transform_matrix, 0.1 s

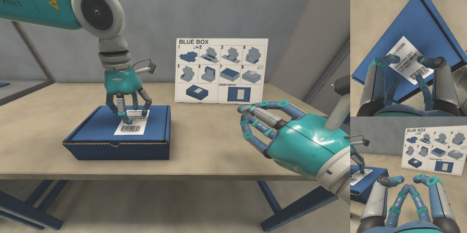R 359 -151 948, 95 26 -17, 6 -70 -71, 14, tips 0 -22 123, 22 0 123, 0 6 122, -3 0 121. L 441 123 901, 5 -1 -100, 2 -100 1, 50, tips 0 32 123, 32 0 123, 0 -32 123, -32 0 123. Base. Head 0 36. Camera 164 0 1091, 81 0 -59, 0 -100 0
right matrix: 0.300 0.062 0.952 0.359 -0.668 -0.698 0.256 -0.151 0.681 -0.713 -0.168 0.948; gripper: 0.014; thumb: 0.000 -0.022 0.123; index: 0.022 0.000 0.123; middle: 0.000 0.006 0.122; ring: -0.003 0.000 0.121
left matrix: 0.999 0.016 0.052 0.441 0.016 -1.000 -0.005 0.123 0.052 0.006 -0.999 0.901; gripper: 0.050; thumb: 0.000 0.032 0.123; index: 0.032 0.000 0.123; middle: 0.000 -0.032 0.123; ring: -0.032 0.000 0.123
base: 0.000 0.000 0.000
head: 0.000 0.629

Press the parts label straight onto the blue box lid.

right matrix: 0.300 0.063 0.952 0.359 -0.668 -0.699 0.256 -0.151 0.681 -0.713 -0.168 0.948; gripper: 0.000; middle: 0.001 -0.024 0.098; ring: 0.028 0.000 0.088
left matrix: 0.999 0.017 0.051 0.440 0.017 -1.000 -0.004 0.123 0.051 0.005 -0.999 0.895; gripper: 0.051; thumb: 0.000 0.032 0.124; index: 0.031 0.000 0.123; middle: 0.000 -0.031 0.123
